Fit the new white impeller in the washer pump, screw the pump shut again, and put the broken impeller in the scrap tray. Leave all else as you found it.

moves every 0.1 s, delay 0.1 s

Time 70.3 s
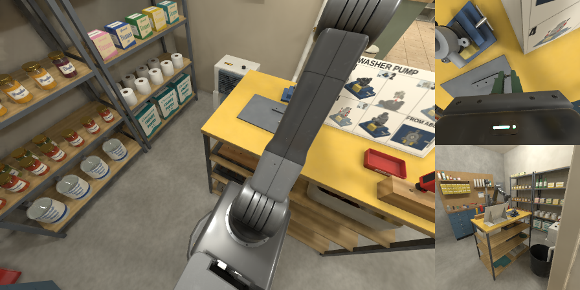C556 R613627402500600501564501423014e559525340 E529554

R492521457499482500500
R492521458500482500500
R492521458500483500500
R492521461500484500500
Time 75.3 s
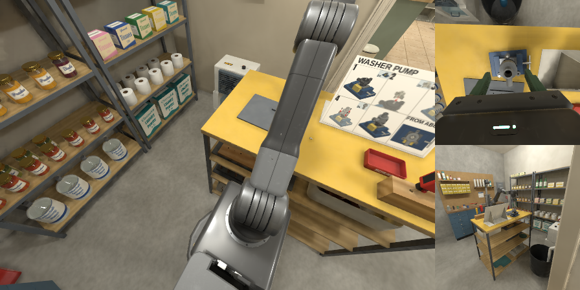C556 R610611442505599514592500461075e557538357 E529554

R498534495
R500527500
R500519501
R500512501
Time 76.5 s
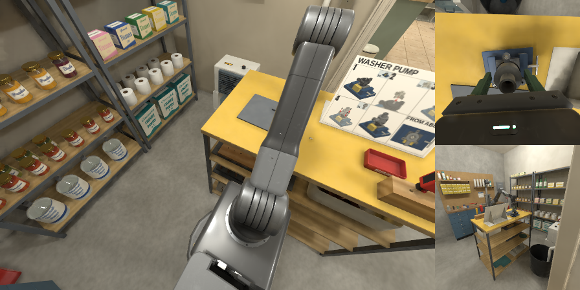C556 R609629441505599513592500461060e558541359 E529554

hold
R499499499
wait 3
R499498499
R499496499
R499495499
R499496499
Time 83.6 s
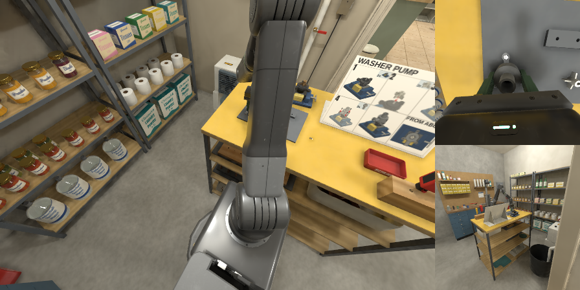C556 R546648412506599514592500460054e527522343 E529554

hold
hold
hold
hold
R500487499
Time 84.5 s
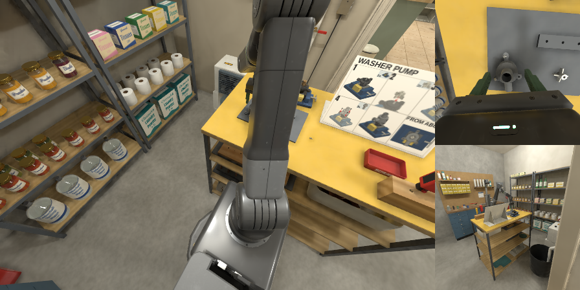C556 R547635412506599514592500460075e527518337 E529554

R538476516498500501500
R546485520497500501500
R547487520497500501500
R546487520497500501500
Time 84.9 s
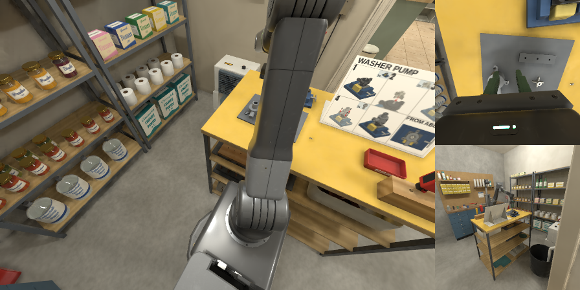C556 R563625419504599510592500460036e533518337 E529554

R546487519497500501500
R546488520498500501500
R546488520498500501500
R546487520497500501500
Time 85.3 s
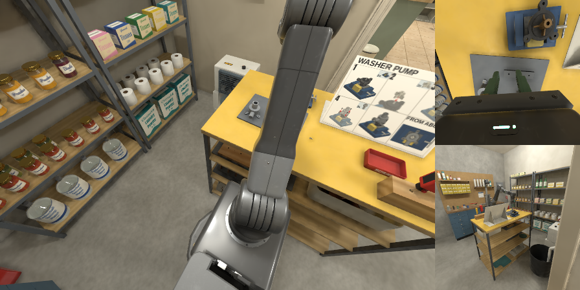C556 R583620429502600506592501461036e543526347 E529554

R546487520497500501500
R543488518498500501500
R538490516498500500500
R527492511
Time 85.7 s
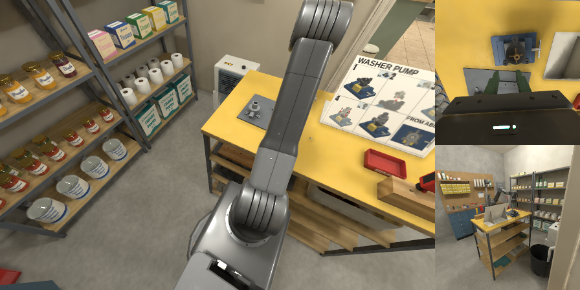C556 R603615437500600501592501461036e554538357 E529554

R516495506499500500500
R507497502
hold
hold
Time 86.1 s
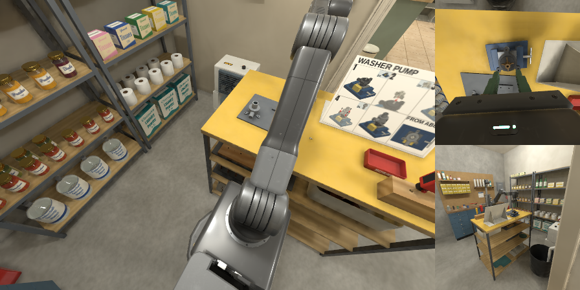C556 R609613440500600500592500461036e560546362 E529554

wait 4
R500499499
hold
hold
R500510499
R500522499
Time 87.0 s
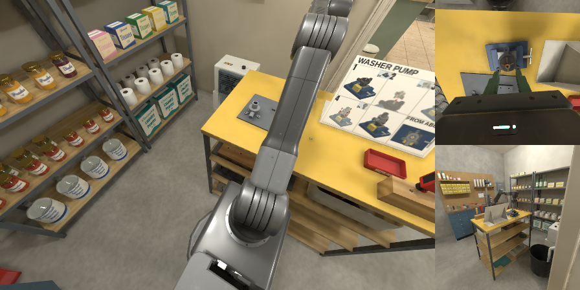C556 R609614440500600500592500461036e560546362 E529554

R500526499
R500523499
R499517499
R499512499
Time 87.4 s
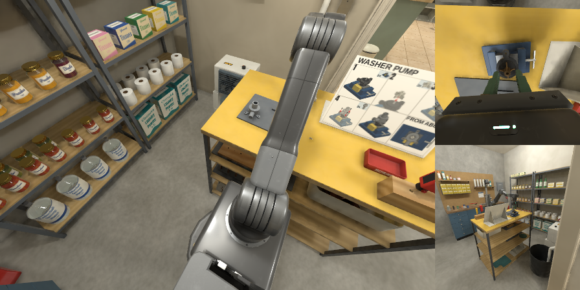C556 R610625440500600499592500461036e560548364 E529554

hold
R500501499
R500499499501500500464
hold
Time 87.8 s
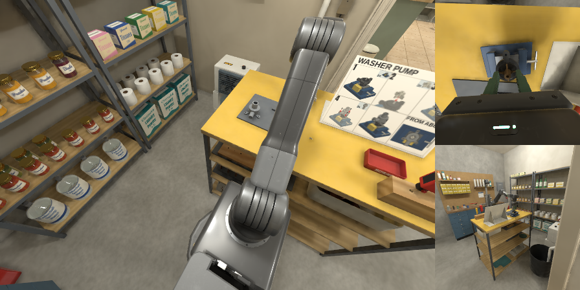C556 R609627440500600500592500461036e560548364 E529554

hold
hold
hold
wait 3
R500496499
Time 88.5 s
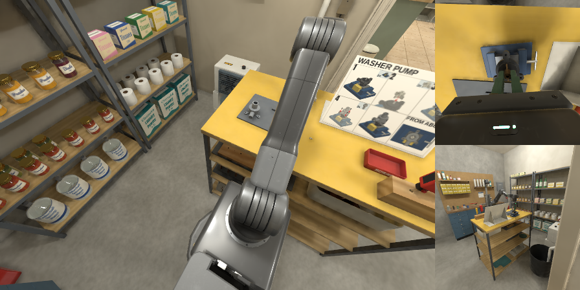C556 R609627440500600500592500461014e560548364 E529554

R500491499
R499486498
R499482497
R501478489500503500500
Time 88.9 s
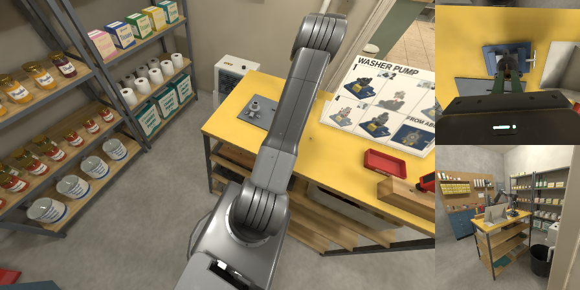C556 R609623440500600500592500461014e560547363 E529554

R503475478500506500500
R505480463500510500500
R508489453499513500500
R512495449499512500500
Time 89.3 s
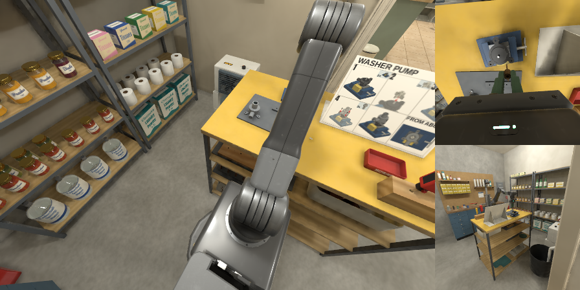C556 R611614428500600501587500450014e559538355 E529554

R516499450500510500500
R521503452500507500500
R525506454500504500500
R527508456499502500500
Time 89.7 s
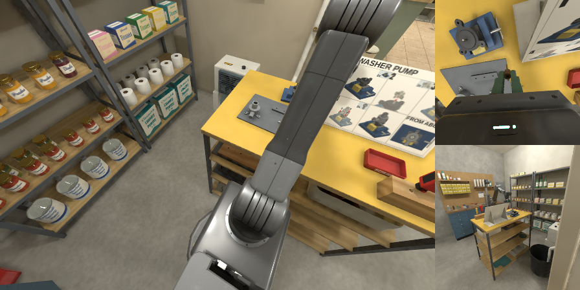C556 R620615407500600500579500439014e561527342 E529554

R528508456499502500500
R528509456
R528509456500502500500
R527508456
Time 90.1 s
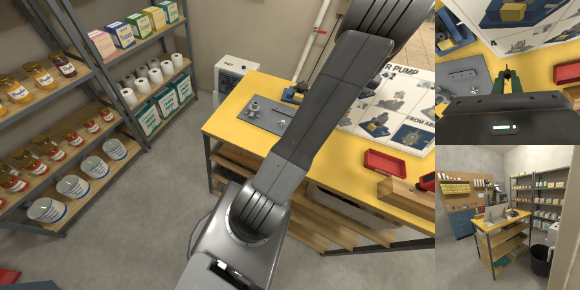C556 R632619388499600500578500437014e566525334 E529554

R527508457500501499500
R527508457500502499500
R528509456
R528509456499502500500
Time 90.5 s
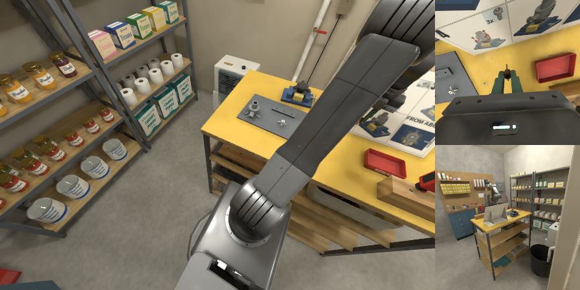C556 R645623369500600501576501435014e572524327 E529554

R527509457
R527509457500502500500
R527508457
R525507460500501499500
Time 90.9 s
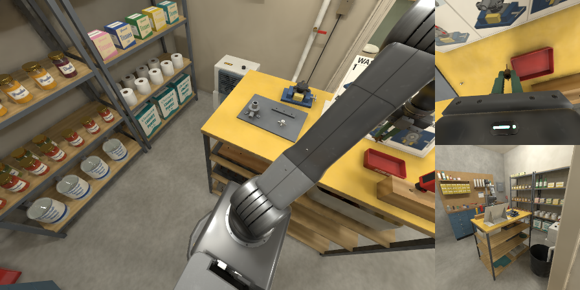C556 R658627350499600500574501433014e580525320 E529554

R522506465499501499500
R515504474
R509503484500501500500
R503501493
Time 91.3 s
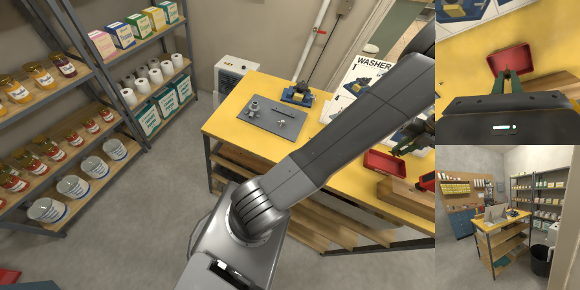C555 R666630337500600500573500432014e587528315 E529554

hold
hold
hold
hold
R497499500
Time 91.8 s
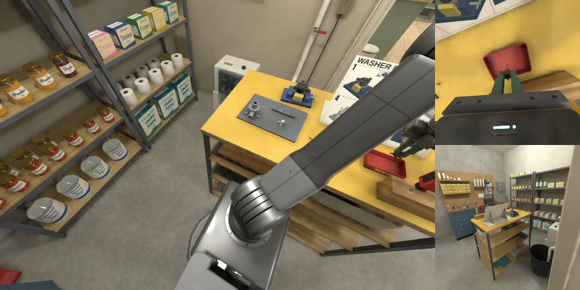C555 R667631336499600500573500432014e588528314 E529554

hold
hold
hold
R494509501
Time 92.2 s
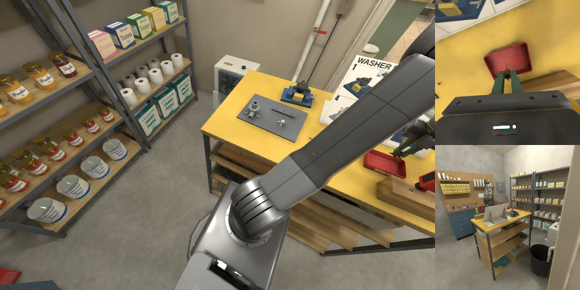C555 R667630336499600500573500432014e588528314 E529554

R489520502
R490527502
R494529501
R497525500
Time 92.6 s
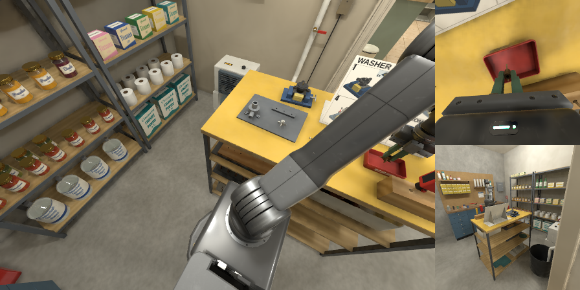C555 R664640337499600500573500432014e589529316 E529554

R498517500
R498510500
R498507500
hold
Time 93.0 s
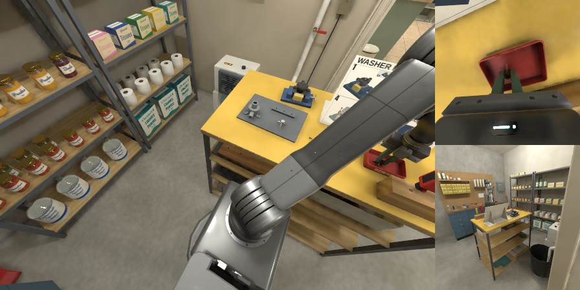C555 R663647337499600500573500432014e592532318 E529554

R499501499
R499500499
hold
R499500500500500500522
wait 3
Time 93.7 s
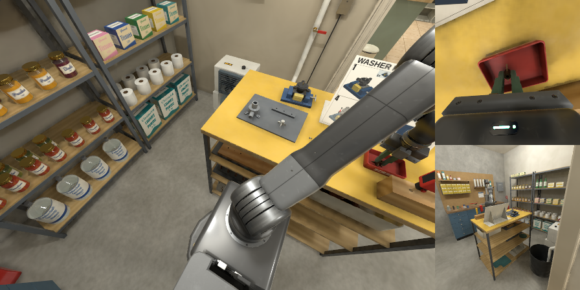C555 R663648337499600500573500432014e592533318 E529554

hold
hold
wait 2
R499487499
R497474500
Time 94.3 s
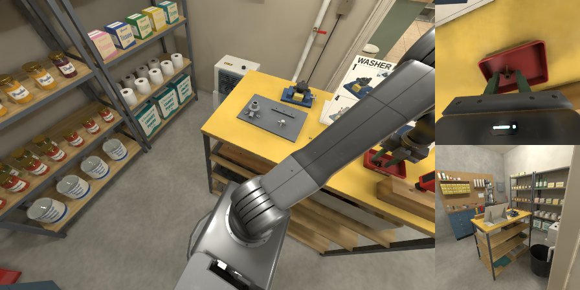C555 R663648337499600500573501432036e592533318 E529554

R487467506
R476468515
R465478522
R457491526
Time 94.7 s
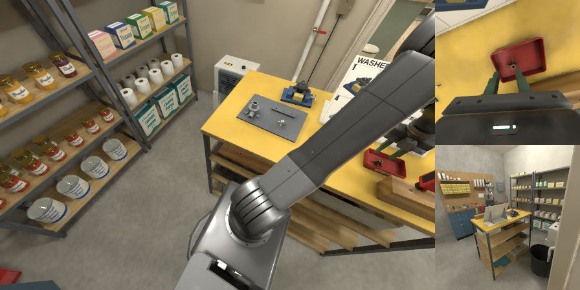C555 R658636340500600500573500432036e584526317 E529554

R454497528
R454497529500500500500
R454497528
R454497528
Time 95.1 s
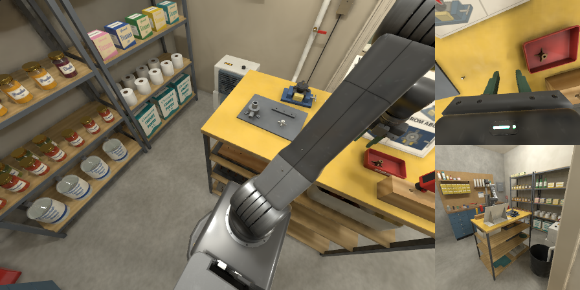C556 R639633352500600500573500432036e572520319 E529554

R454497528
R454498528
R454497528
R454497528
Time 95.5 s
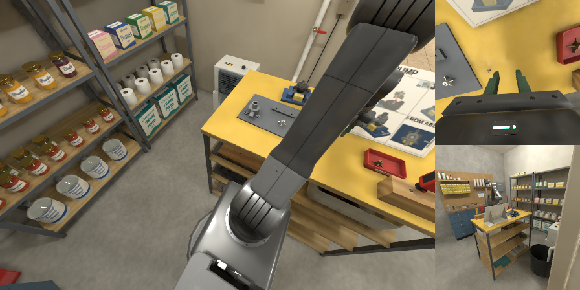C556 R619633365500600500573500432036e560516322 E529554

R454497528
R455498527
R455498528
R455497528
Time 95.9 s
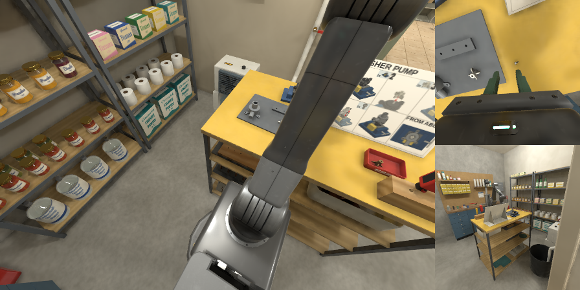C556 R599632377500600500573500432036e550515325 E529554

R458497526
R463498523
R473499516
R483498510
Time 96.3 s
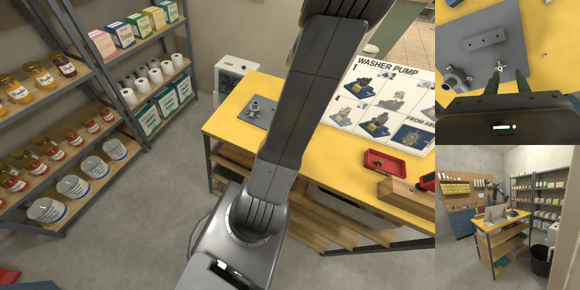C556 R581631389500600500573500432036e542514328 E529554

R492498504
hold
hold
hold
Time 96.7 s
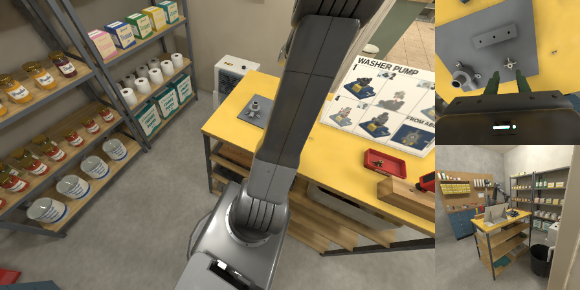C556 R576631392500600500573500432036e541515329 E529554

hold
hold
R501500499
R501500498
hold
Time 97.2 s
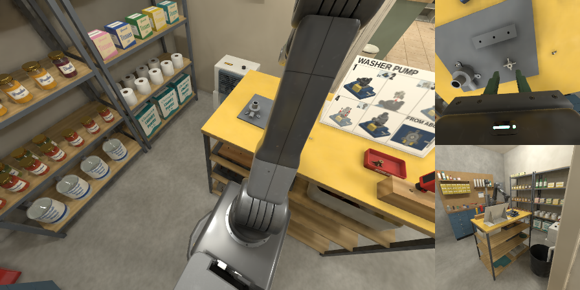C556 R577631392500600500573500432036e541515329 E529554

hold
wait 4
R500508498
R500517497
R500523496
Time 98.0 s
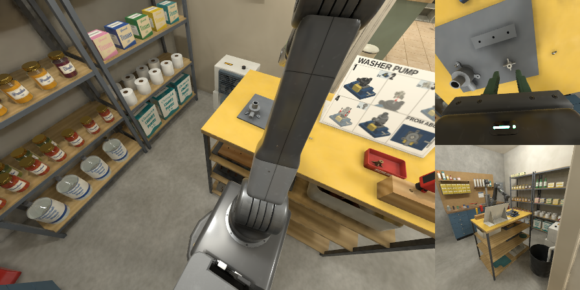C556 R577632392500600500573500432036e541515329 E529554

R500526496
R500523497
R500518498
R500512498
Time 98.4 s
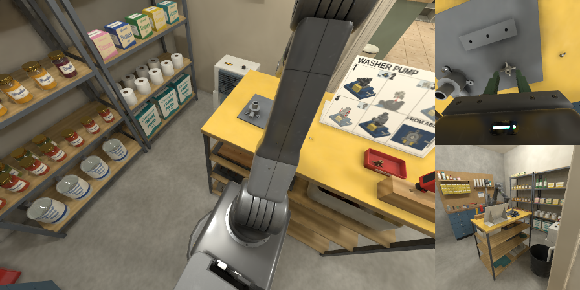C556 R577643390500600500573500432036e543518335 E529554

R500508499
hold
hold
R500499499500500500464
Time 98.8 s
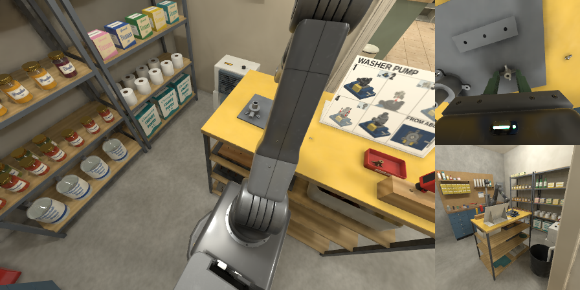C556 R577647390500600500573500432036e544520337 E529554

hold
hold
hold
hold
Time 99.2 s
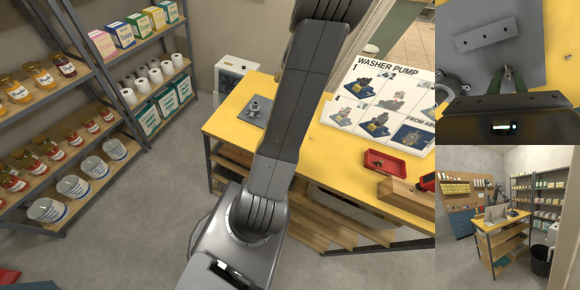C556 R577647390500600500573500432017e544520338 E529554

hold
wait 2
R499488499
R500476501
R506467508500498500500
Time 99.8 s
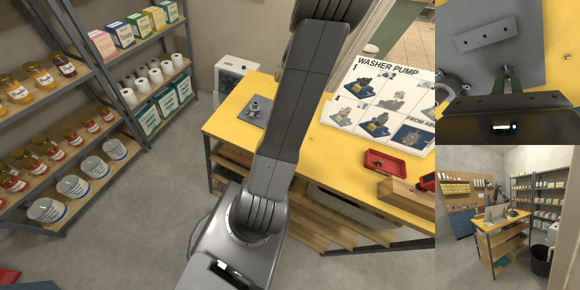C556 R577645390500600500573500432013e543519336 E529554

R513464518500495500500
R519469528500492500500
R523477535500491500500
R525481538500491500500
